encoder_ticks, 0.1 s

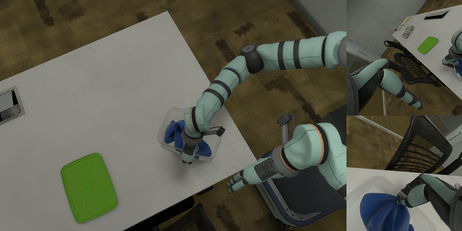R joints 46 45 -27 84 86 -89 14, 567 -250 87, -13 -13 -98, 75 63 -18, 0, tips 12 29 105, 18 41 105, 4 43 106. L joints 129 29 -89 86 114 -93 114, 505 -83 381, 0 0 -100, -100 0 0, 81, tips 13 10 103, 18 -89 104, 3 -89 105. Torso joints 230. Camera 694 -42 1121, -12 -33 -94, -90 44 -4
2571,2555,1742,3008,3028,1033,2208,0,12,29,105,18,41,105,4,43,106,3521,2382,1035,3031,3347,995,3343,81,13,10,103,18,-89,104,3,-89,105,230

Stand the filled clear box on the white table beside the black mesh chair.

2540,2588,1749,3045,3052,1022,2210,0,17,65,87,16,20,94,4,32,99,3520,2382,1035,3031,3347,995,3342,81,13,10,103,18,-89,104,3,-89,105,230
